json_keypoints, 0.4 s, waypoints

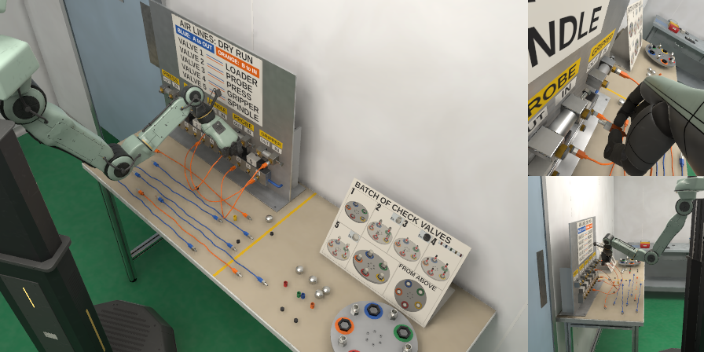R 508 -432 192, 20 -3 -98, -49 -87 -8, 0, tips 23 43 129, 24 68 131, 8 55 76, -14 52 68. Base. Camera -844 -903 1464, 69 18 -70, 25 -97 0
{"arm": {"points": [484.0, -428.5, 309.6, 513.4, -423.5, 193.0, 503.5, -440.8, 191.4], "thumb": [23.3, 43.0, 128.7], "index": [24.4, 67.9, 131.1], "middle": [8.3, 54.6, 75.8], "ring": [-13.7, 52.1, 67.6]}, "base": [0.0, 0.0, 0.000]}

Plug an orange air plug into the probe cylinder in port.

{"arm": {"points": [486.6, -429.2, 309.1, 516.5, -424.6, 192.5, 506.4, -442.2, 191.0], "thumb": [24.3, 50.9, 124.7], "index": [26.4, 57.8, 125.1], "middle": [8.2, 54.6, 73.8], "ring": [-13.7, 52.1, 66.6]}}
